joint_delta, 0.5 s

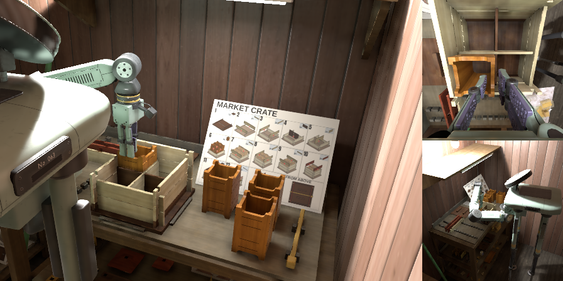R joints -55 108 56 123 55 106 20, 538 -72 183, 0 0 -100, -99 16 0, 24. Torso joints 601. Base. Camera -379 -470 663, 90 15 -41, 19 -98 6

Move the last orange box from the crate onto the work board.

R490488529530522472500498 T498 B500500500
